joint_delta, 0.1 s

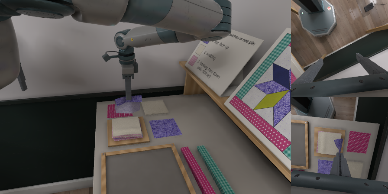R joints 72 48 -99 112 -110 75 -39, 519 -249 149, 0 -1 -100, 96 29 0, 2. L joints 26 43 -34 128 56 -115 55, 443 277 193, 0 0 -100, 0 100 0, 128. Torso joints 857. Base. Camera -222 -438 598, 85 13 -51, 15 -99 1

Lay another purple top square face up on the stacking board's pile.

R481479497493479492520503 L500500500501500500500500 B500500500
